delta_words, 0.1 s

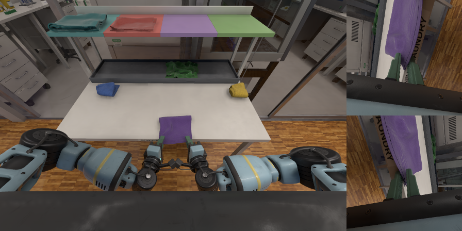R 68 531 275, -21 34 92, 0 -94 34, 10. L -52 533 274, 21 34 92, 0 94 -34, 15. Base. Head 0 52. Camera 1344, 0 78 62, 100 0 0

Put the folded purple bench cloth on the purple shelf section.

R down 2 near 2 tipaway 0 close 3 L down 2 near 2 tipaway 0 close 4 E500500
